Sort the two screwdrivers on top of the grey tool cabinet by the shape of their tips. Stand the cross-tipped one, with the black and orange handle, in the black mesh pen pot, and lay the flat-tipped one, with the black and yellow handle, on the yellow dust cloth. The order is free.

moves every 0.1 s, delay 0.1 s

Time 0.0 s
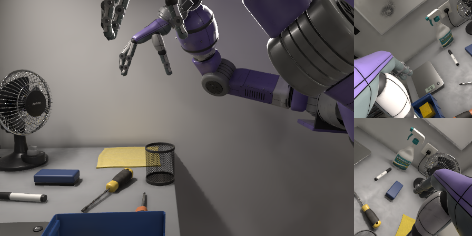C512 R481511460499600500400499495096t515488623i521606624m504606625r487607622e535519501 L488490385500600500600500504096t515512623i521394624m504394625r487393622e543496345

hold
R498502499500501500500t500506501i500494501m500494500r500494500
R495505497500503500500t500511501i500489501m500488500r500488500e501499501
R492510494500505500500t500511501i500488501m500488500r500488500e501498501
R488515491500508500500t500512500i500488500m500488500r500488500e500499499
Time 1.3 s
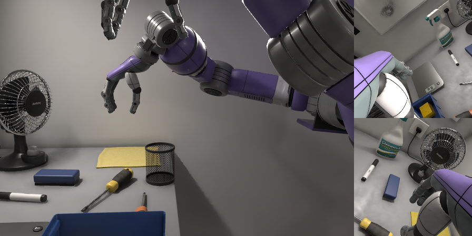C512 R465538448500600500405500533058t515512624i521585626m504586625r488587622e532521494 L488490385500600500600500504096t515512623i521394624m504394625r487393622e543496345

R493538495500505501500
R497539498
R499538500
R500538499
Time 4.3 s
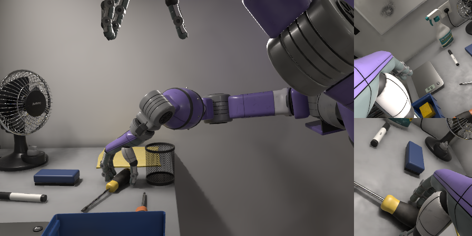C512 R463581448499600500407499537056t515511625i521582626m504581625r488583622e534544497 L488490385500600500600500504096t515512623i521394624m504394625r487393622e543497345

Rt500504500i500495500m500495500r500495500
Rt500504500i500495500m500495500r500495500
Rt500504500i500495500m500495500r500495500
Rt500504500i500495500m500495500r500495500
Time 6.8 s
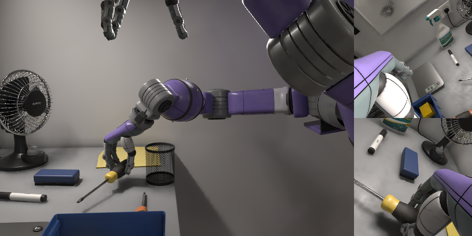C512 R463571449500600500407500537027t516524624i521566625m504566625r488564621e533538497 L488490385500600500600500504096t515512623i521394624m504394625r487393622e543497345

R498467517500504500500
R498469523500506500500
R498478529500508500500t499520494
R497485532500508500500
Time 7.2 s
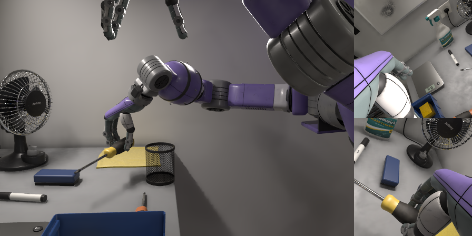C512 R462559458500600500411500545027t516524624i521566625m504566625r488564622e534532500 L488490385500600500600500504096t515512623i521394624m504394625r487393622e543497345

R497491536500509500500e507493515
R498495537500509500500
R501499540500510500500
R504501540501510500500
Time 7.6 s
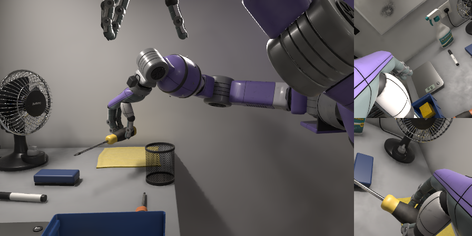C512 R461556474500600500417500556027t516524624i521566625m504566625r488564622e537531507 L488490385500600500600500504096t515512623i521394624m504394625r487393622e543497345

R507502541501510500500
R509501539500509500500
R511503537500509500500e516501521
R513505535500509500500e517500521
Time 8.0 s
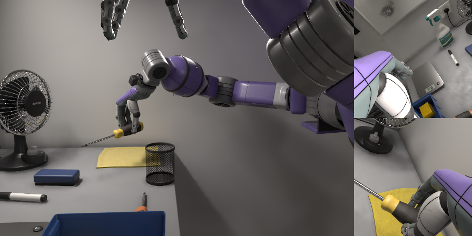C512 R465557490500600500426500567027t516524624i521566625m504566625r488564622e543532515 L488490385500600500600500504096t515512623i521394624m504394625r487393622e543496345

R513510533500509500500
R512516530500508500500
R511523525500507500500
R509529519500505500500t498519495
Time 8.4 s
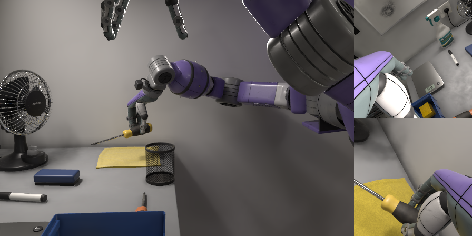C512 R471564503500600500435500576027t516524624i521566625m504566625r488564622e550535522 L488490385500600500600500505096t515512623i521394624m504394625r487393622e543496345

R505528511500503500500
R502524504
R501517501500501500500
R501511501
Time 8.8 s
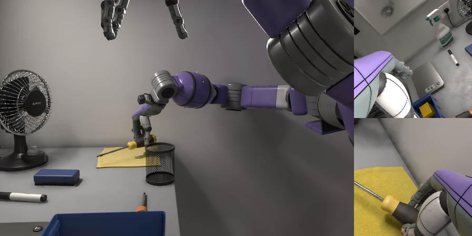C512 R472574506500600500437500578027t515524624i521565625m504566625r488564622e553539525 L488490385500600500600500504096t515512623i521394624m504394625r487393622e543496345

R500505500
hold
hold
hold
R500500500
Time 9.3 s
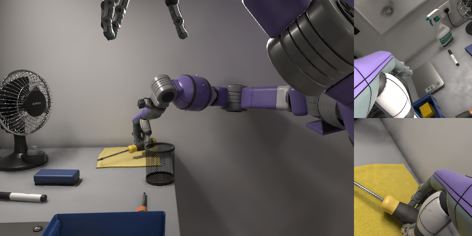C512 R472575506500600500437500578027t515524624i521565625m504566625r488564622e553539525 L488490385500600500600500504096t515512623i521394624m504394625r487393622e543496345

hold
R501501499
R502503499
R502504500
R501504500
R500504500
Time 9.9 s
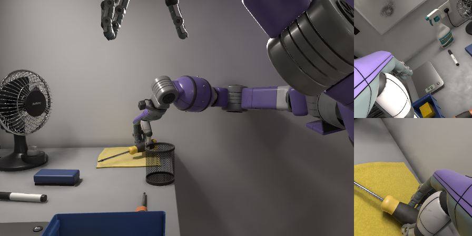C512 R473577506500600500437500578027t515524624i521565625m504566625r488564622e553540525 L488490385500600500600500504096t515512623i521394624m504394625r487393622e543496345

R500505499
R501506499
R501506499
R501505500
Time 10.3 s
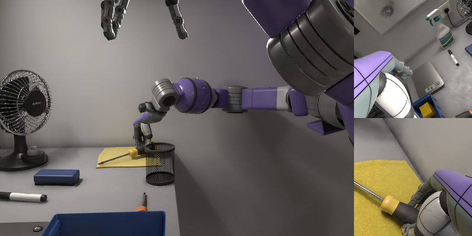C512 R473579505500600500437500578027t515524624i521565625m504566625r488564622e553541525 L488490385500600500600500504096t515512623i521394624m504394625r487393622e543496345

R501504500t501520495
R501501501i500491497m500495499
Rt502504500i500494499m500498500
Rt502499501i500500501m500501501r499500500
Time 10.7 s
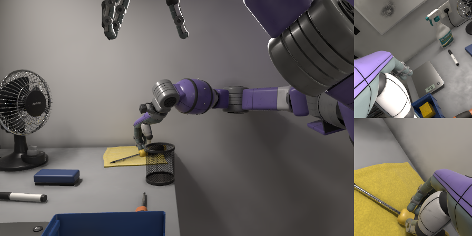C512 R473578505499600500437499578009t514535622i520558623m504561624r488562621e553541525 L488490385500600500600500504096t515512623i521394624m504394625r487393622e543496345

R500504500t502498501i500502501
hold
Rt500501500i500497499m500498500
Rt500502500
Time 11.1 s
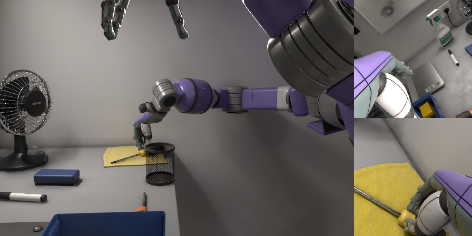C512 R473579505499600500437499578014t515533623i521561625m504562625r487563621e553541525 L488490385500600500600500504096t515512623i521394624m504394625r487393622e543496345

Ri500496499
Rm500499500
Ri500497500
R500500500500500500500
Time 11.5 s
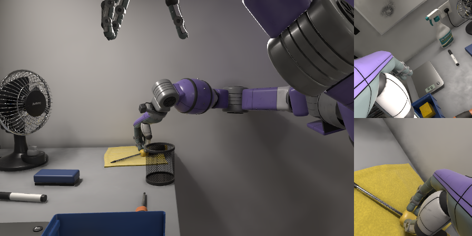C512 R473579505499600500437499578013t515532623i521560625m504561625r487562621e553541525 L488490385500600500600500504096t515512623i521394624m504394625r487393622e543496345

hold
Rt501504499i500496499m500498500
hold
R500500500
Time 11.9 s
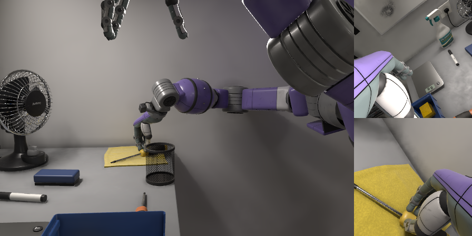C512 R473578505499600500437499578012t515533623i521559625m504560625r487562621e553541525 L488490385500600500600500504096t515512623i521394624m504394625r487393622e543496345

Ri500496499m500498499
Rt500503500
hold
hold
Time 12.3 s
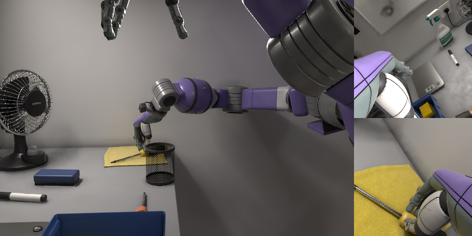C512 R473578505499600500437499578010t515534623i521558625m504559625r487562621e553541525 L488490385500600500600500504096t515512623i521394624m504394625r487393622e543496345

Rt500501500i499500500m500501501r500502501
Rt500490501i500510501m500510501r500510501
Rt500479501i500522501m500519501r500519501
Rt500477501i500521500m500522500r501516500
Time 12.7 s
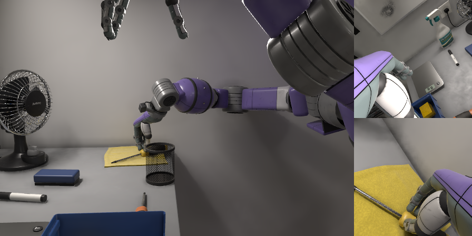C512 R473578505499600500437499578027t515526624i521568626m504568626r487572622e553541525 L488490385500600500600500504096t515512623i521394624m504394625r487393622e543496345

Rt500479500i500517500r501512500
Rt500491499i500508499m500508499r500507499
Rt500498500m500503500
hold
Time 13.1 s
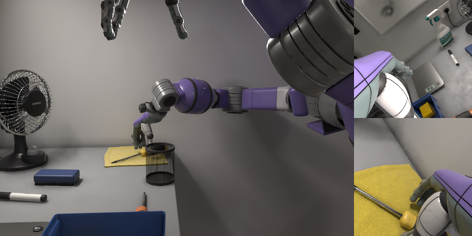C512 R473578505499600500437499578061t515508624i521584625m504584625r487585621e553541525 L488490385500600500600500504096t515512623i521394624m504394625r487393622e543496345

hold
hold
hold
hold
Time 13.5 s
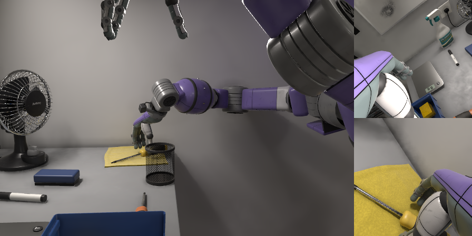C512 R473578505499600500437499578060t515509625i521584625m504585625r487585621e553541525 L488490385500600500600500504096t515512623i521394624m504394625r487393622e543496345

R500498499
R500493499
R500483498500499499500
R499474496
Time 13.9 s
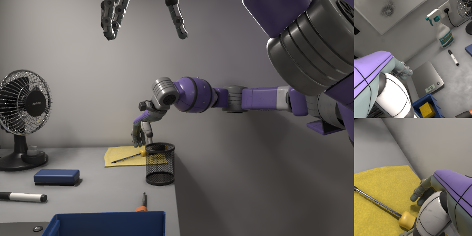C512 R473575505500600500437500578060t515509625i521584625m504585625r487585621e553540525 L488490385500600500600500504096t515512623i521394624m504394625r487393622e543496345

R498467490500497500500
R496464483500495500500
R495465476500493500500
R495471470500492500500
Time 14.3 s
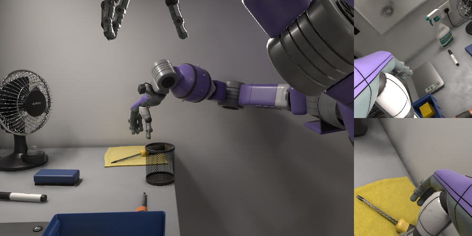C512 R471561498500600500432500573060t515509625i521584625m504585625r487585621e548535521 L488490385500600500600500504096t515512623i521394624m504394625r487393622e543496345

R494476464500491500500e485486484
R494483461500489500500e485490482
R494488459500488500500e485493481
R494494458500488500500
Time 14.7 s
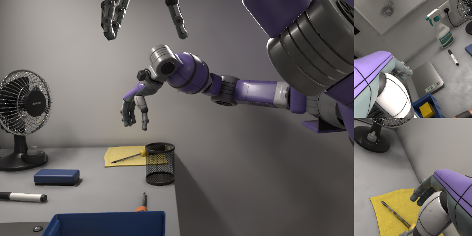C512 R469552482500600500421499562060t515509625i521584625m504585625r487585621e542531514 L488490385500600500600500505096t515512623i521394624m504394625r487393622e543496345

R495498458500488500500
R497497457500488500500
R500500458500488500500
R502502458499488500500
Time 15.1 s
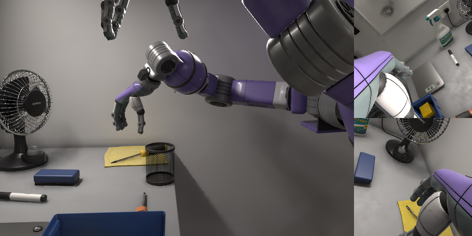C512 R467552464500600501412500547060t515509625i521584625m504585625r487585621e536531505 L488490385500600500600500504096t515512623i521394624m504394625r487393622e543496345

R504505457499489500500e491501482
R505507457500489500500e491500481
R505508457500489500500e492503481
R506509457500489500500e492504480
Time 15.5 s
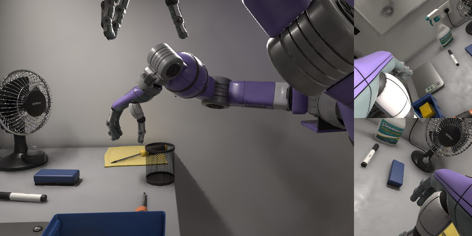C512 R469554446500600501405500532060t515509625i521584625m504585625r487585621e532531497 L488490385500600500600500505096t515512623i521394624m504394625r487393622e543496345

R507509457500490500500e492504478
R508509459499490500500e493504479
R509510459499490500500e494505479
R511511458500490500500e494504477
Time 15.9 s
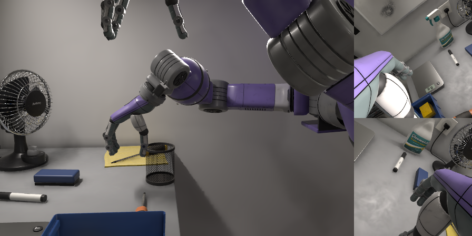C512 R472558428500600500401500517060t515509625i521584625m504585625r487585621e529533488 L488490385500600500600500505096t515512623i521394624m504394625r487393622e543496345

R512511459500491500500
R513509461499492500500
R512508461499492500500
R511508459500492500500
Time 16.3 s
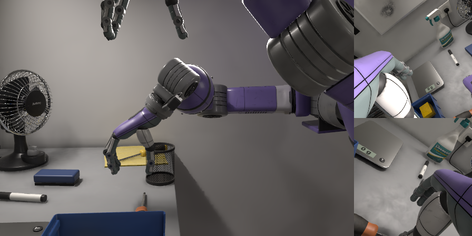C512 R477562410500600500400500504060t515509625i521584625m504585625r487585621e527535478 L488490385500600500600500505096t515512623i521394624m504394625r487393622e543496345

R511510459500493500500
R510513461500495500500e499503473
R508517470500497500500
R506520480500497500500
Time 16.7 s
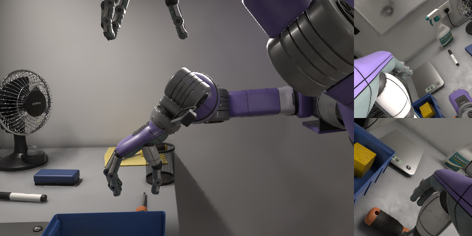C512 R481568394500600501400500497060t515509625i521584625m504585625r487585621e526537466 L488490385500600500600500504096t515512623i521394624m504394625r487393622e543497345

R504517491
R503513497
R502507499
hold
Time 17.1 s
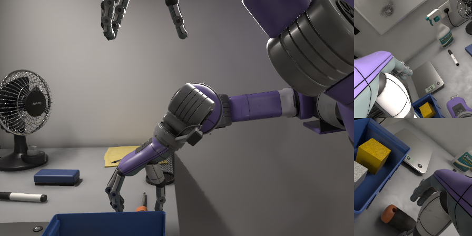C512 R482574392500600500400500495060t515509625i521584625m504585625r487585621e527540465 L488490385500600500600500504096t515512623i521394624m504394625r487393622e543496345

hold
R499502501
R499504501
R500509500
R500512499499500500500
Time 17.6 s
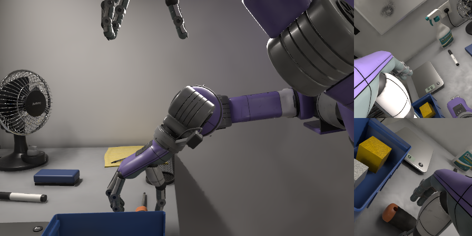C512 R482575392500600500400500495060t515509625i521584625m504585625r487585621e527541465 L488490385500600500600500504096t515512623i521394624m504394625r487393622e543496345

R500514499
R500513500
R500510500500501501500
R499507501
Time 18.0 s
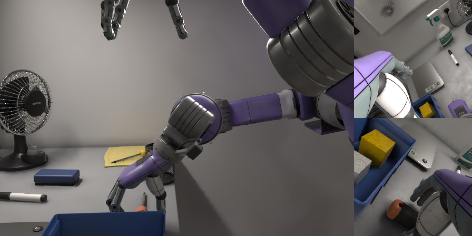C512 R482580392500600499400500495060t515509625i521584625m504585625r487585621e527545466 L488490385500600500600500504096t515512623i521394624m504394625r487393622e543496345

R500503500500500500500
hold
R500500500
hold
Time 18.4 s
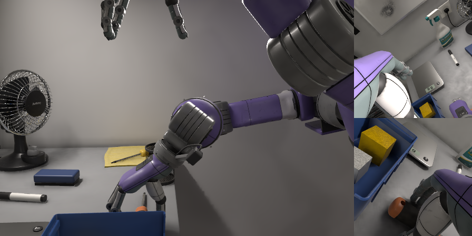C512 R482582392500600499400500495060t515509625i521584625m504584625r487585621e527545466 L488490385500600500600500504096t515512623i521394624m504394625r487393622e543496345

Rt500503500i500497500m500497500r500497500
Rt500505500i500495500m500495500r500495500
Ri500495500m500495500r500495500
Rt500504500i500495500m500495500r500495500
Rt500504500i500495501m500495500r500495500
Ri500495500m500495500r500495500
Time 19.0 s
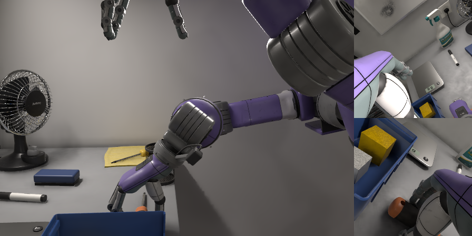C512 R482582392500600499400500495049t515514625i521578625m504578626r487579621e527545466 L488490385500600500600500504096t515512623i521394624m504394625r487393622e543496345

Rt500504500i500495500m500495500r500495500
Rt500504500i500494500m500495500r500495500
Rt500504500i500495500m500495500r500495500
Rt499505500i500495500m500495500r500496500
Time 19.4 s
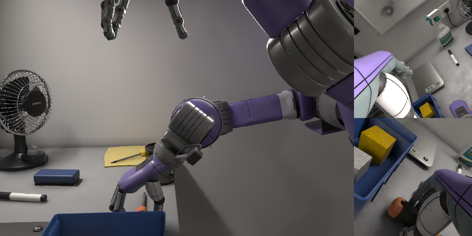C512 R482582392500600499400500495038t516519625i521572626m504572625r487573621e527545466 L488490385500600500600500504096t515512623i521394624m504394625r487393622e543496345

Rt499505500i500494500m500495500r500496500
Rt500505500i500495500m500494500r500496500
Rt500501500i500497500m500494500r500496500
Rt500506499i500497499m500499499r500493500
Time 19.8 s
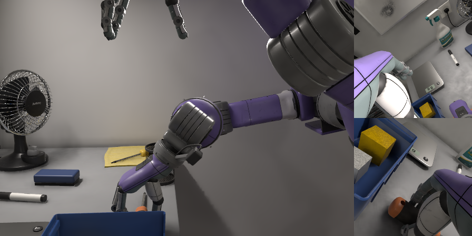C512 R482582392500600499400500495030t515522625i521567626m504567626r487568621e527545466 L488490385500600500600500504096t515512623i521394624m504394625r487393622e543496345

Rt501514497i500493498m500498498
Rt502522494i500490497m500496498
Rt502523494i499489497
Ri499488497m501494498
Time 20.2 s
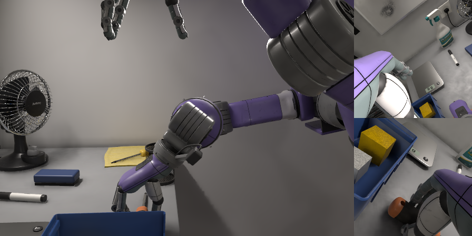C512 R482582392500600500400500495027t515524625i521566625m504566625r487564622e527545466 L488490385500600500600500504096t515512623i521394624m504394625r487393622e543496345

Rr501496499
hold
Rm500494498
R500499500
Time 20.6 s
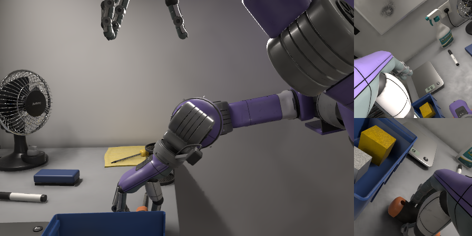C512 R482582392500600500400500495027t516524625i521566626m504566625r488564622e527545466 L488490385500600500600500504096t515512623i521394624m504394625r487393622e543496345

R499496501
R498491502
R496483504499501500500e498488503
R494477507
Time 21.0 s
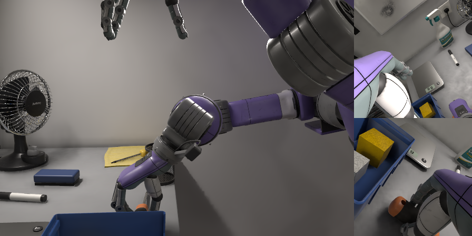C512 R481578393500600499400500496027t516524625i521566626m504566625r488564622e527543466 L488490385500600500600500504096t515512623i521394624m504394625r487393622e543496345

R491470512498501500500t499522493
R490465516497502500500
R489464519495503500500
R488468521495504500500
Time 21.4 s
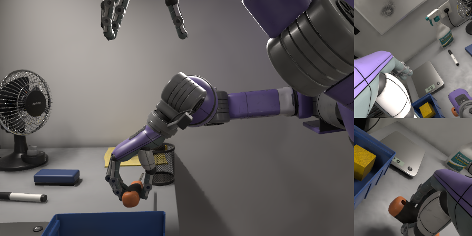C512 R477564399499600494400499499027t516524624i521566626m504566625r488564622e526537471 L488490385500600500600500504096t515512623i521394624m504394625r487393622e543496345

R486469523495504500500
R484470524494504500500e501486518
R484472524493504500500
R484473524493505500500
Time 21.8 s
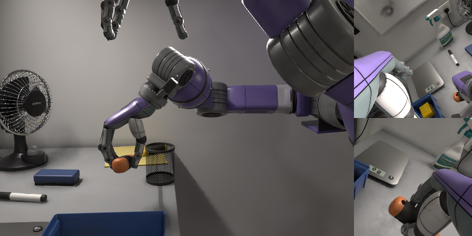C512 R471552408499599485400499505027t516524624i521566626m504566625r488564622e527532478 L488491385500600500600500504096t515512623i521394624m504394625r487393622e543497345

R486473524492506501500
R488471525490507501500
R491472525489508501500
R493473526488509502500
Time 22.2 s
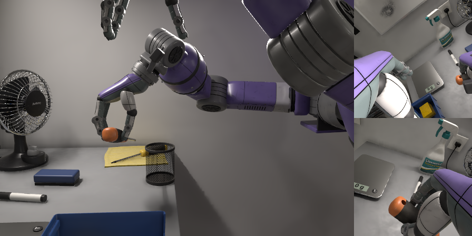C512 R466540418495596472401500515027t516524624i521566626m504566625r488564622e528529485 L488490385500600500600500504096t515512623i521394624m504394625r487393622e543497345

R497475525487510503500
R501477522486510503500t499521494m500495498r500496498
R505479519487510503500
R507481517487510504500e508502521
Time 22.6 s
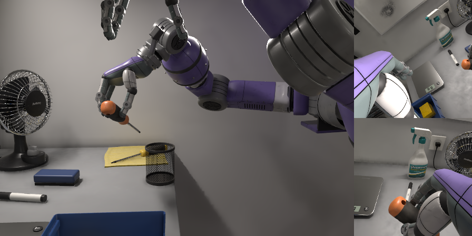C512 R465529427485588455404499529027t515524624i521566626m504566625r487564621e531530494 L488490385500600500600500504096t515512623i521394624m504394625r487393622e543497345

R507483515487510504500
R508485514487510505500
R509487513488510505500
R509486512488510506500
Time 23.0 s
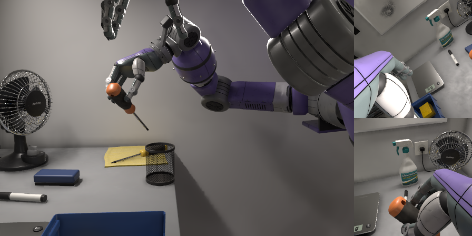C512 R468522433471576442410499544027t515524624i521566626m504566625r487564621e535533502 L488490385500600500600500505096t515512623i521394624m504394625r487393622e543496345

R509487511488510506500
R510488511488510506500
R511491512489510507500
R511493513489510507500
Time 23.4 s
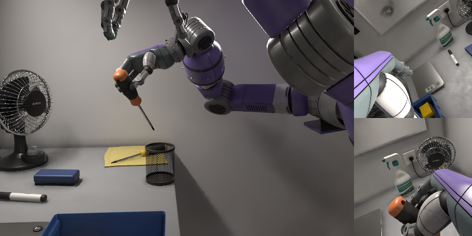C512 R472516438455562436418499557027t515524624i521566626m504566625r487564621e538536507 L488490385500600500600500504096t515512623i521394624m504394625r487393622e543496345

R511495514489510508500
R510496514490510508500
R510501512491509507500
R510505511493507506500e511510513
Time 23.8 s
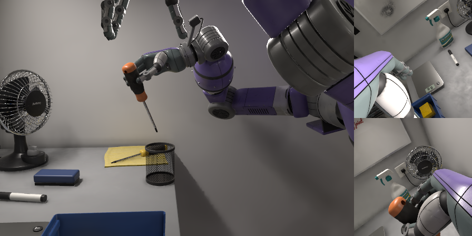C512 R476514443439546435427499568027t515524624i521566626m504566625r487564621e542542512 L488490385500600500600500504096t515512623i521394624m504394625r487393622e543496345

R508507508496504504500
R505507505498503502500
R502504502
hold
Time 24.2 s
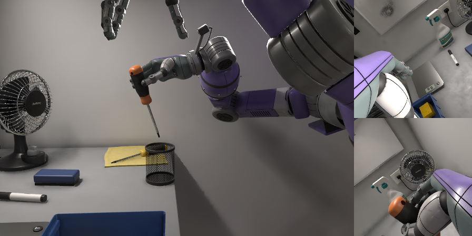C512 R478517446434540437430499572027t515524624i521566626m504566625r487564621e545544515 L488490385500600500600500504096t515512623i521394624m504394625r487393622e543496345

hold
R500503500
R501506501500500499500
R501510501t498521494i500488496m501495499
R501513502501500499500
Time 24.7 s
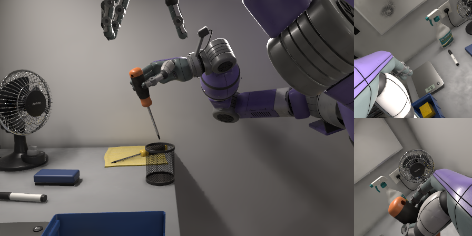C512 R478518446434541437430500572027t515524624i521566626m504566625r487564621e546546516 L488490385500600500600500504096t515512623i521394624m504394625r487393622e543496345

R501518501502499498500
R501520501502499498500
R502522501502500498500
R502522501502500498500e507507506
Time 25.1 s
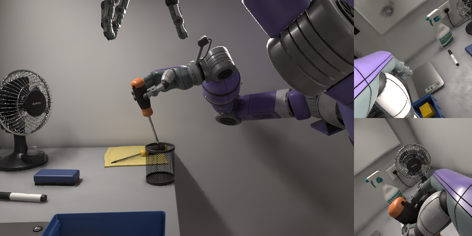C512 R479526447436544437430500571027t514524624i521565625m504566626r487565621e548549518 L488490385500600500600500504096t515512623i521394624m504394625r487393622e543496345

R502522502502500498500e508506507
R502523503502500498500t501521494i500489497e509507507
R502522503501500498500e510508508
R502522503501500498500
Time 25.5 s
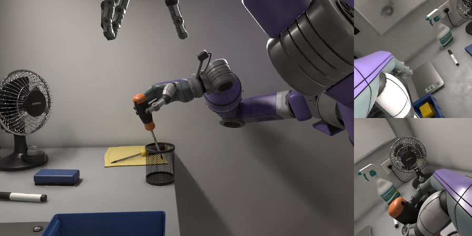C512 R480536448437547438430500571027t514523624i521565625m504566626r487565621e552552520 L488490385500600500600500504096t515512623i521394624m504394625r487393622e543496345

R502519503502500498500
R502515502
R501511501
R500508500
